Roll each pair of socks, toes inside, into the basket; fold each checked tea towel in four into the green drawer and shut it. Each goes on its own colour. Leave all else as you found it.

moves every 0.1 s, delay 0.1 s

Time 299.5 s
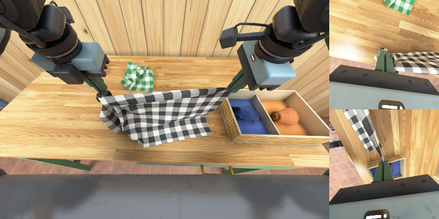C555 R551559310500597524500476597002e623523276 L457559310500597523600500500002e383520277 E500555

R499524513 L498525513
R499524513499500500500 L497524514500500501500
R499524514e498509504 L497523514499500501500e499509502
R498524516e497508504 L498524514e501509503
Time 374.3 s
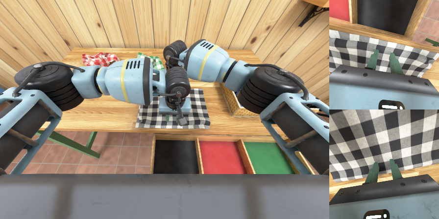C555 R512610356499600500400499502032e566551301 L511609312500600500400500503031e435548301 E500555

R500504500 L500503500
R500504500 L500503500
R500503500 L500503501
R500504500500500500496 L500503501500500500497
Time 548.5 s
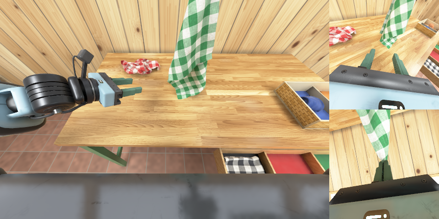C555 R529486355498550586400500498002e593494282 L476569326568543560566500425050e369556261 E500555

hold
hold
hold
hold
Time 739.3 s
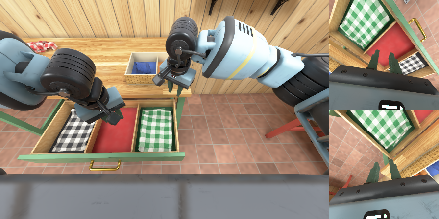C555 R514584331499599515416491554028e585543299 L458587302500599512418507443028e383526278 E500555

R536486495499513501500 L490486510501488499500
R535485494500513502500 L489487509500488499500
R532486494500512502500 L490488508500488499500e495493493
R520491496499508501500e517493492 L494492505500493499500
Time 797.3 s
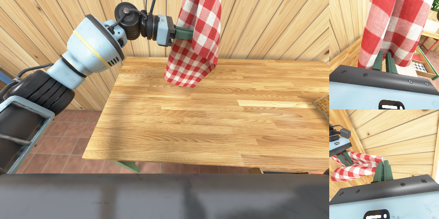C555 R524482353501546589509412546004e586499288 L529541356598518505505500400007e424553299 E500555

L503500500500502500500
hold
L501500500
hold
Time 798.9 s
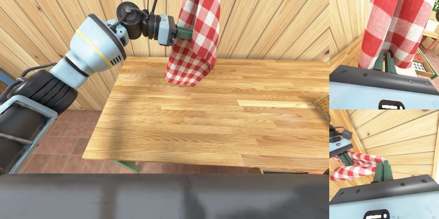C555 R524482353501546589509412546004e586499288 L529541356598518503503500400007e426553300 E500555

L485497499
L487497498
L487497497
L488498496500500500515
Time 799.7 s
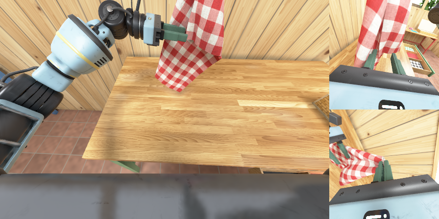C555 R524482353501546589509412546004e586499288 L519539353599517503503500400040e416554297 E500555

L493500489
L493500488499500500513
L494499489
L495499491
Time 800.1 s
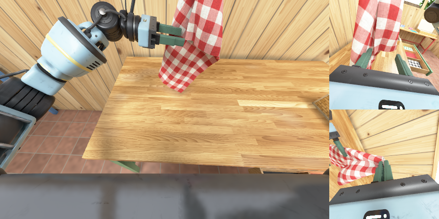C555 R524482353501546589509412546004e586499288 L516538348599517503503500400066e410555295 E500555

L497500494
hold
hold
hold
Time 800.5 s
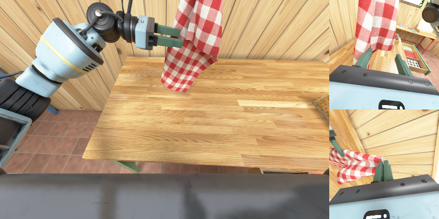C555 R524482353501546589509412546004e586499288 L515538346599517503503500400066e408555294 E500555

hold
hold
hold
hold
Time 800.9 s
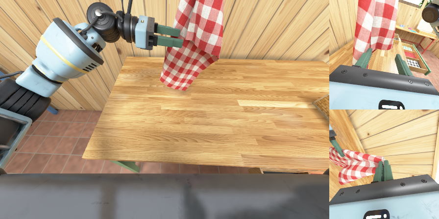C555 R524482353501546589509412546004e586499288 L515538346599517503503500400066e408555294 E500555

hold
hold
hold
hold
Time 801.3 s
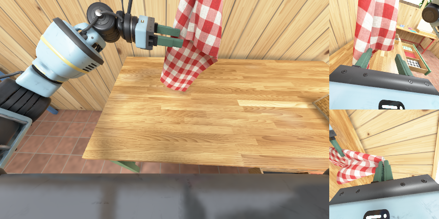C555 R524482353501546589509412546004e586499288 L515538346599517503503500400066e408555294 E500555

hold
L496486501
L493473501501501500500e497482503
L492468501
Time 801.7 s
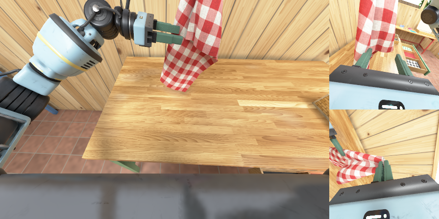C555 R524482353501546589509412546004e586499288 L514534346599517503503500400066e408554294 E500555

L493471501500500501504
L493471502
L494473503500501500507
L496474505
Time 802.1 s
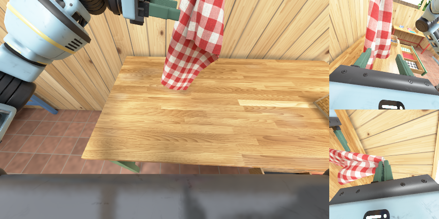C555 R524481352501546589509412546004e585499288 L510521347598517503503500400074e407545295 E500555

L497476505500500500503
L498476506
L498476508500500500504
L498476508
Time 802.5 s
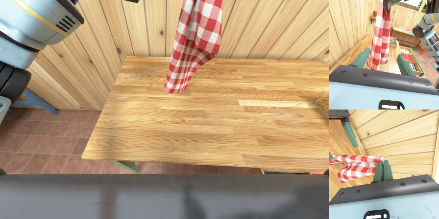C555 R524481352501546589509412546004e585499288 L509510349598517502502500400081e410538296 E500555

L499476508500500500503
L499476508
L499477507
L499486504
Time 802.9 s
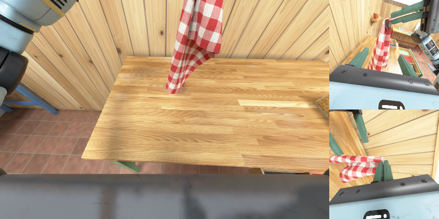C555 R524481352501546589509412546004e585499288 L508499353598517502502500400084e415531298 E500555

hold
hold
hold
L500500500
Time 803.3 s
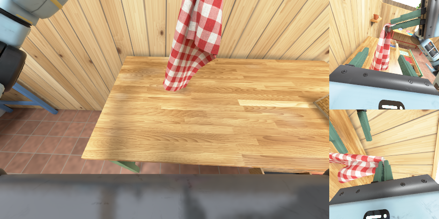C555 R524481352501546589509412546004e585499288 L508497353598517502502500400084e417528298 E500555

hold
hold
hold
hold
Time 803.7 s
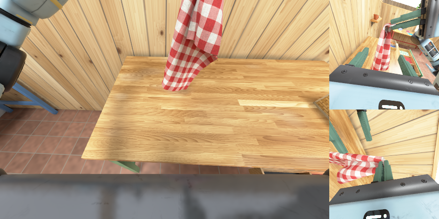C555 R524481352501546589509412546004e585499288 L508497353598517502502500400084e417528298 E500555

hold
hold
hold
hold
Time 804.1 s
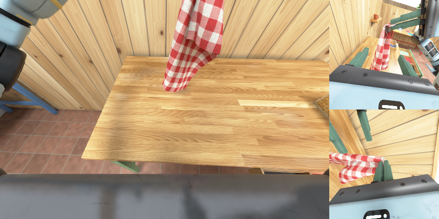C555 R524481352501546589509412546004e585499288 L508497353598517502502500400084e417528298 E500555

L510501501
L520503502500499499496
L527503501500499498500
L527502500
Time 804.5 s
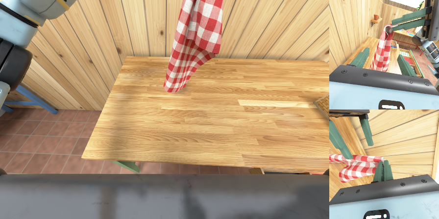C555 R524481352501546589509412546004e585499288 L514498354599516503503500400080e420528299 E500555

L525501501500500499500
L524501502500500499496
L524502502500499498500
L523503501500499499485
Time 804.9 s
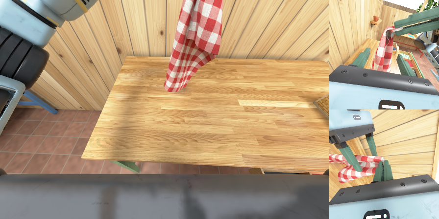C555 R524481352501546589509412546004e585499288 L525498354599515502502500400076e428528300 E500555

L514502501
L505500500
hold
L500500500500500499485
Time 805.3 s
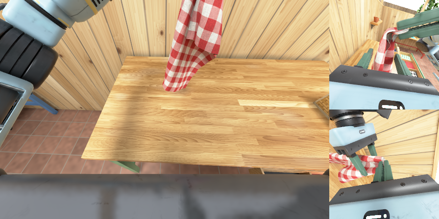C555 R524481352501546589509412546004e585499288 L530499354599514503503500400061e432528301 E500555

hold
hold
hold
hold
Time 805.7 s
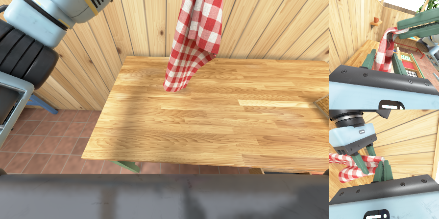C555 R524481352501546589509412546004e585499288 L530499354599513503503500400046e432528301 E500555

hold
hold
hold
hold
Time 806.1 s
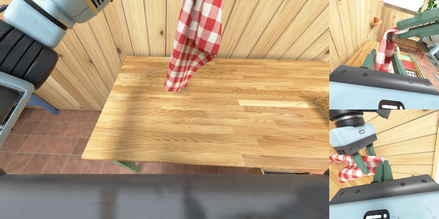C555 R524481352501546589509412546004e585499288 L530499354599513503503500400046e432528301 E500555

hold
hold
hold
hold
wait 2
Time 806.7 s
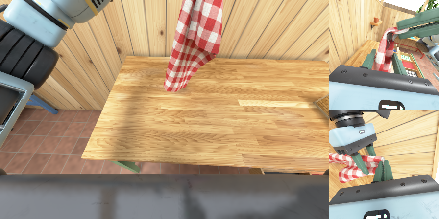C555 R524481352501546589509412546004e585499288 L530499354599513503503500400046e432528301 E500555

hold
hold
hold
hold
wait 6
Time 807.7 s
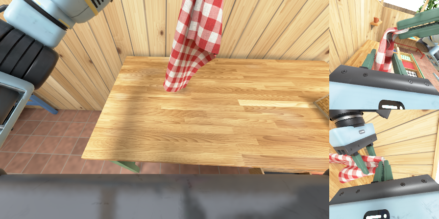C555 R524481352501546589509412546004e585499288 L530499354599513503503500400046e432528301 E500555

hold
hold
hold
hold
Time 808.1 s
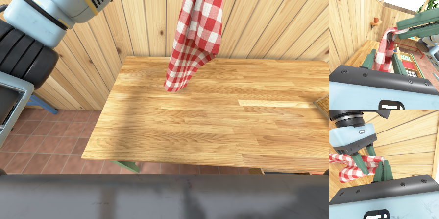C555 R524481352501546589509412546004e585499288 L530499354599513503503500400046e432528301 E500555

hold
hold
hold
hold
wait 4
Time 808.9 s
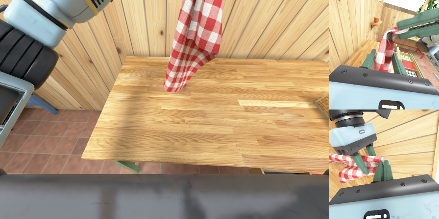C555 R524481352501546589509412546004e585499288 L530499354599513503503500400046e432528301 E500555

hold
hold
hold
hold
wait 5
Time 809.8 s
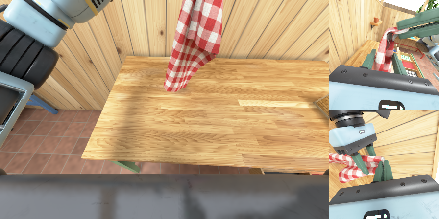C555 R524481352501546589509412546004e585499288 L530499354599513503503500400046e432528301 E500555

hold
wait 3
L500500500500500500490
L500500500500500500490
L500500500500500500492
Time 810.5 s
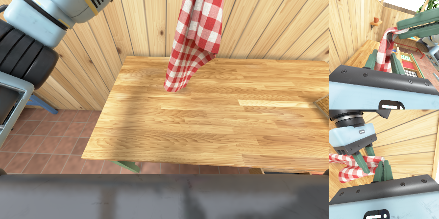C555 R524481352501546589509412546004e585499288 L530499354599513503503500400036e432528301 E500555

hold
hold
hold
hold
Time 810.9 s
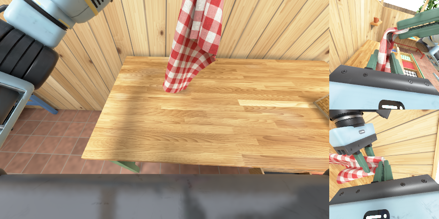C555 R524481352501546589509412546004e585499288 L530499354599513503503500400029e432528301 E500555

hold
L500500500500500500490
L500500500500500500490
L500500500500500500495
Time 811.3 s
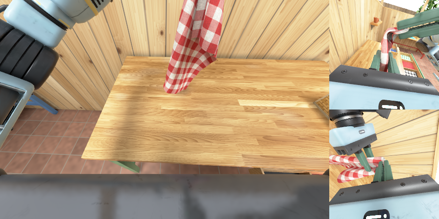C555 R524481352501546589509412546004e585499288 L530499354599513503503500400019e432528301 E500555

hold
L500500500500500500493
L500500500500500500493
L500500500500500500494
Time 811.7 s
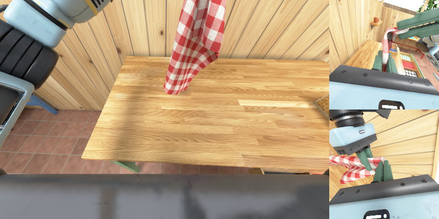C555 R524481352501546589509412546004e585499288 L530499354599513503503500400012e432528301 E500555

L500500500500500500494
hold
hold
hold
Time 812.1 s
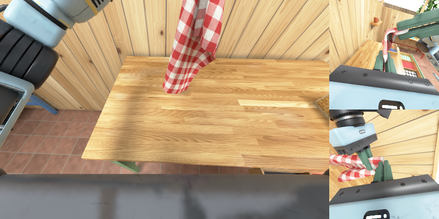C555 R524481352501547588509412546004e585499288 L530499354599513503503500400008e432528301 E500555

hold
hold
hold
hold
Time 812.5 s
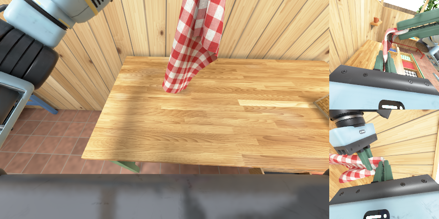C555 R524481352501547588509412546004e585499288 L530499354599513503503500400008e432528301 E500555

hold
hold
hold
hold
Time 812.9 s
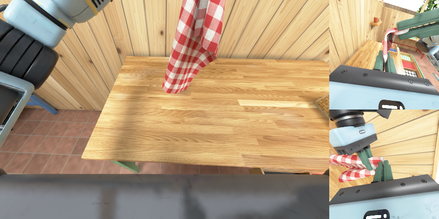C555 R524481352501547589509412546004e585499288 L530499354599513503503500400008e432528301 E500555

hold
hold
hold
hold
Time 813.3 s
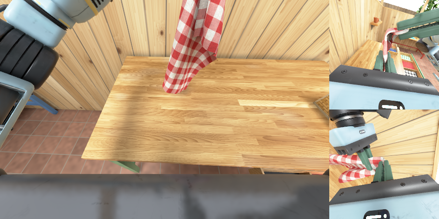C555 R524481352501547589509412546004e585499288 L530499354599513503503500400008e432528301 E500555

hold
hold
hold
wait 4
R500499500501500501514
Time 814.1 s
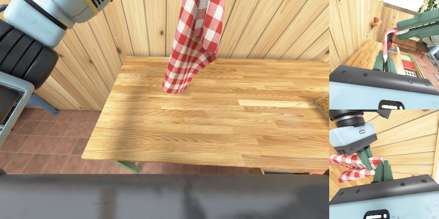C555 R524481352501547588509412546004e585499288 L530499354599513503503500400008e432528301 E500555

R501499500501500500520 L500500500501500501500
R504498498 L500501500
R508498495500500500508 L500500500
R517497491 L498502501
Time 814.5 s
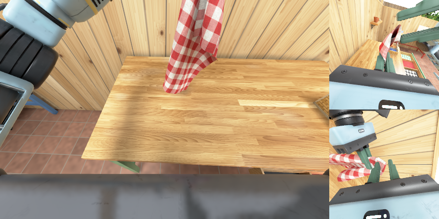C555 R525481352501546589509411546028e586499288 L530499354599514503503501400004e432528300 E500555

R526498488499500500500 L497503501
R534502487497499499500 L494504502
R538508488496499497500 L491505503500499500500
R539513490495498496500 L489507504500498500500
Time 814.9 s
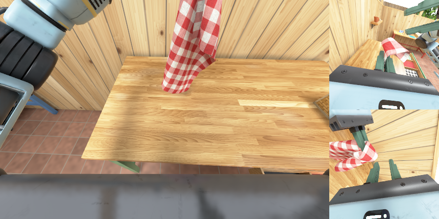C555 R537481347501548588508412548028e595500285 L528501355599514504503501400004e431529301 E500555

R537518492494498497500 L488509504500498500500
R533525494493497496500 L486510505500498500500
R528531496491496495500 L483510507500497501500
R522537497489495495500 L479513508499495501500
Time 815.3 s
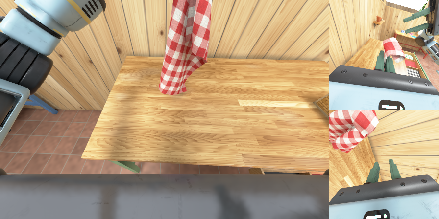C555 R552490343500555583500417555028e609506281 L522505357599514507507501400004e426532300 E500555

R517542496487495494500 L477516508499494501500e476507495
R514545495486494493500 L475517509500494501500e475507494
R512546496486494493500 L474518510500494502500
R508546499486493493500 L476520510499494502500
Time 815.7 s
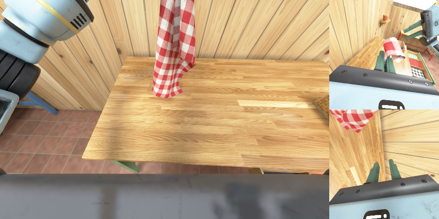C555 R560509342500570571488429570028e617514279 L512512361597516516516501401004e416535298 E500555

R503543501486492494500e504512501 L479516508500495501500
R498542502487491494500 L481516508500495501500
R494540503488490494500 L483515508500494501500
R491540503488489494500 L484515508500494501500
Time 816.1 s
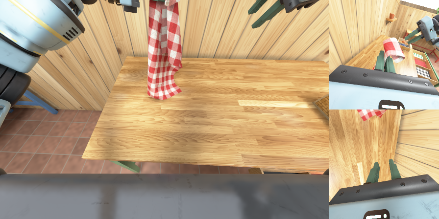C555 R561528342499583556472446580028e619521279 L503519365595518524524501403004e408540296 E500555

R491538503488489495500 L483514508499495501500
R491537503488489495500 L483514508499495501500
R491537503489489495500 L484513508500494502500
R489539504489489495500 L483514507500494502500
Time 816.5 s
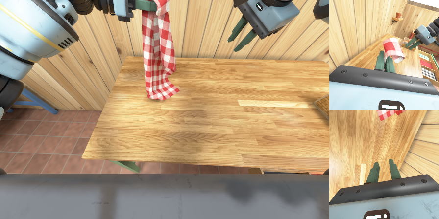C555 R557545343498592540455464581028e616527283 L496526368593520531532500405004e403542293 E500555

R488540505489489495500 L482514507500494501500
R486541506491488496500 L481516508499493501500
R485542508492488497500 L482516508499493501500
R484542509492488497500 L482517508500493501500
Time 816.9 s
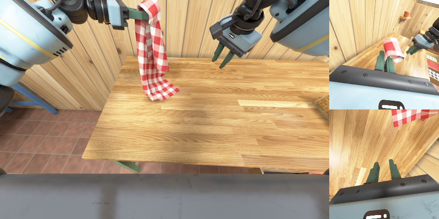C555 R551562346499597525439480576028e611533288 L488532372589522540541500409004e397544290 E500555

R483541509492488498500 L482518509500493501500
R481540508492487498500 L481519509499493501500
R483537507492488498500 L483516507499494501500
R489523504495493499500 L489510503500496501500
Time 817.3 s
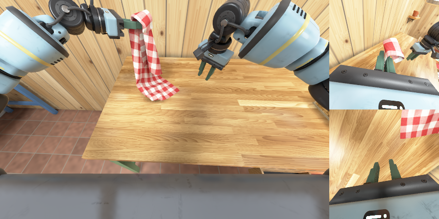C555 R543580349499599512425491565028e602541293 L480540375584524549550500414004e392546287 E500555

R496508501
hold
hold
hold
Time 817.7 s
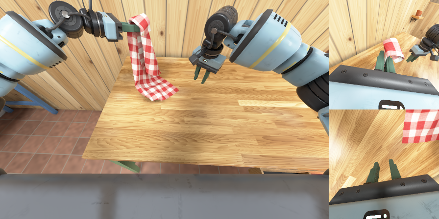C555 R542584350499600509422494562028e598543295 L478542376583524551552501415004e390547286 E500555

hold
hold
hold
hold
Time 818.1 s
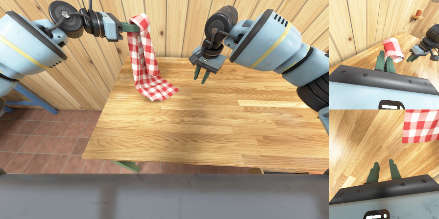C555 R542584350499600509422493562028e599543295 L478542376583524551552501415004e390547286 E500555

hold
hold
hold
hold
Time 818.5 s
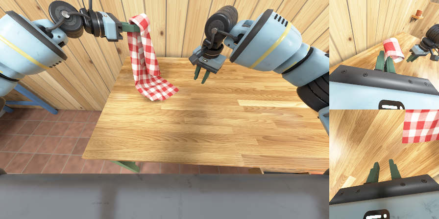C555 R542584350499600509422493562028e599543294 L478542376583524551552501415004e390547286 E500555

hold
hold
hold
hold
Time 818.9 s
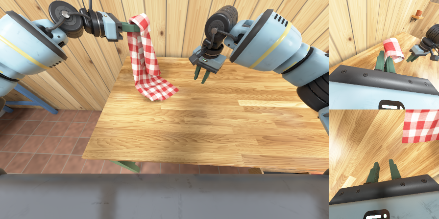C555 R542584350499600509422493562028e599543294 L478542376583524551552501415004e391547286 E500555

hold
hold
hold
hold
hold
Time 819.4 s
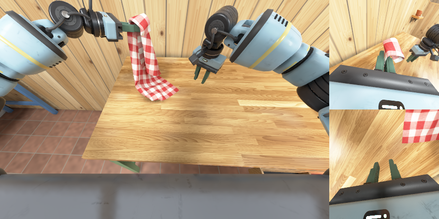C555 R542584350499600509422493562028e599543294 L478542376583524551552501415004e390547286 E500555

hold
R491507505499502500500
R481514510499504501500
R476518511498504501500
R477517509498504501500
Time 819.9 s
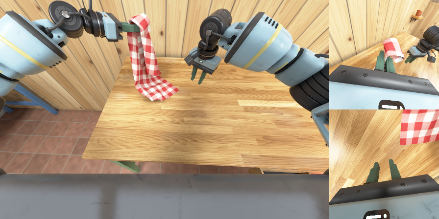C555 R538587352499600508424494565028e594544296 L478542376583524551552501415004e390547286 E500555

R478518510499505501500
R478519512499505501500
R478519512499504502500
R479520510499503501500
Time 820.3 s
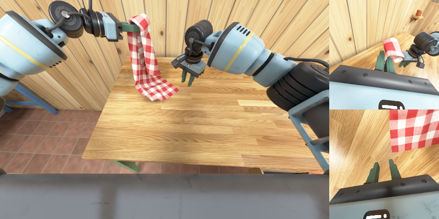C555 R528595357498600505429495570028e583547299 L478542376583524551552501415004e390547286 E500555

R484520508499502501500
R489520506
R492518506
R493516505
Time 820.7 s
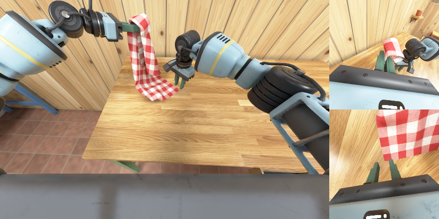C555 R521604361496600504431495572028e573551300 L478542376583524551552501415004e391547286 E500555

R496512503
R498508501
R500505500
R500503499
